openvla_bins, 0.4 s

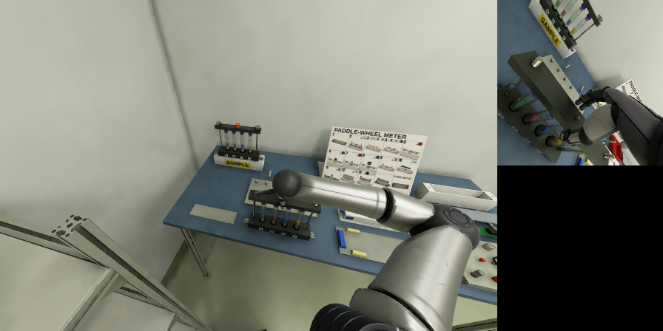R 124 118 586, 12 78 62, 24 -63 74, 50, tips 13 8 105, 20 70 106, 6 71 106, -9 34 55. Base. Head -24 40. Camera 1508, 0 -77 -64

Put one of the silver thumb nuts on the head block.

137 109 120 126 110 115 158 128 128 128 128 128 128 128 128 128 128 128 128 128 128 128 128 128
